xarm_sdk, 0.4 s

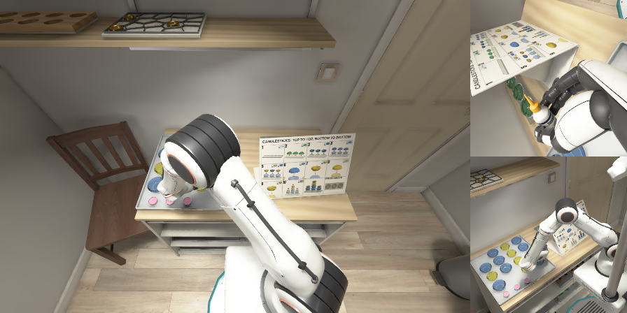R 547 170 158, 91 -43 -1, -32 -66 -68, 28, tips 21 41 177, 33 89 178, 9 90 178, -14 59 83, -31 57 75. Base. Head 0 50. Camera 18 158 828, 64 0 -77, 0 -100 0
arm.set_servo_cartesian([547.2, 170.2, 158.0, -91.0, -47.1, -114.5])
arm.set_gripper_position(172)
arm.move_thumb(20.7, 40.5, 176.7)
arm.move_index(33.4, 88.8, 178.0)
arm.move_middle(8.7, 90.2, 177.8)
arm.move_ring(-14.1, 59.1, 83.5)
arm.move_little(-31.0, 57.3, 75.4)
base.move(0.0, 0.0, 0.0)
head.move(-0.1, 50.5)

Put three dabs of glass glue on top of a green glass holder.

arm.set_servo_cartesian([504.1, 188.6, 144.5, -103.8, -59.7, -97.1])
arm.set_gripper_position(78)
arm.move_thumb(21.4, 47.3, 175.2)
arm.move_index(33.5, 85.1, 177.3)
arm.move_middle(8.6, 86.9, 176.7)
arm.move_ring(-14.2, 59.0, 83.5)
arm.move_little(-30.6, 57.3, 75.5)
base.move(0.1, -0.1, 0.0)
